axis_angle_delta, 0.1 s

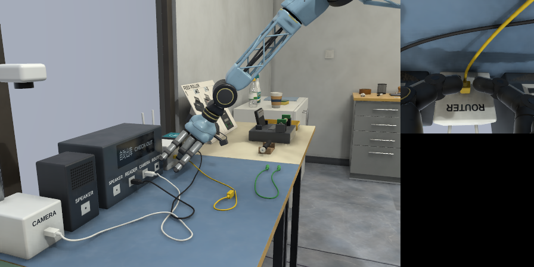R 794 -496 38, 54 -9 -84, 24 97 5, 13, tips 0 -18 158, 30 125 157, 0 18 161, -30 122 159. Camera 603 677 382, 11 -97 -21, -99 -10 -1

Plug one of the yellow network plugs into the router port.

position: -0.2 0.0 0.0; rotation: -0.28 0.46 0.85 0.1; gripper: 3.5; thumb: 0.0 -1.6 0.4; index: 0.0 0.0 -0.1; middle: 0.0 0.6 0.0; ring: 0.0 0.3 -0.3
